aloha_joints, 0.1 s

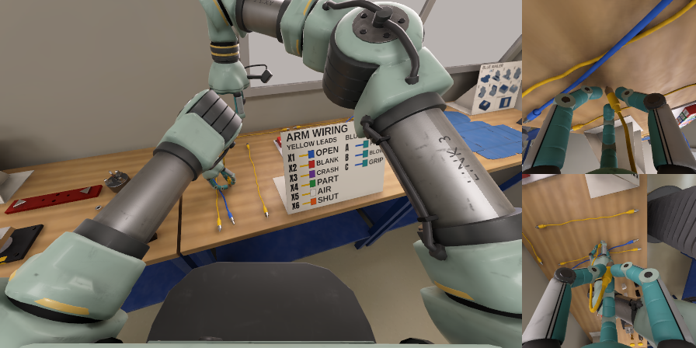R joints 116 -9 -101 47 -102 119 40, 551 78 328, 0 1 -100, -90 44 0, 7, tips 0 -13 144, 10 5 143, -10 5 143. L joints 102 -23 137 83 71 79 -64, 585 138 33, 11 -42 -90, 95 31 -2, 23, tips 0 19 147, 17 -10 147, -17 -10 147. Torso joints 392. Base. Head 0 46. Camera 108 1 578, 69 0 -72, 0 -100 0
[1.781, -0.403, 2.395, 1.444, 1.233, 1.379, -1.119, 0.16, 0.000, 0.019, 0.147, 0.017, -0.010, 0.147, -0.017, -0.010, 0.147, 2.028, -0.149, -1.765, 0.820, -1.772, 2.076, 0.706, 0.05, 0.000, -0.013, 0.144, 0.010, 0.005, 0.143, -0.010, 0.005, 0.143, 0.392, 0.000, 0.000, 0.000, 0.001, 0.800]

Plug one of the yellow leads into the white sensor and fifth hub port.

[1.781, -0.403, 2.395, 1.444, 1.233, 1.379, -1.119, 0.15, 0.000, 0.019, 0.146, 0.016, -0.010, 0.147, -0.016, -0.009, 0.146, 2.028, -0.149, -1.765, 0.821, -1.772, 2.076, 0.706, 0.16, 0.000, 0.011, 0.128, -0.019, -0.012, 0.116, 0.018, -0.014, 0.118, 0.392, 0.000, 0.000, 0.000, 0.002, 0.800]
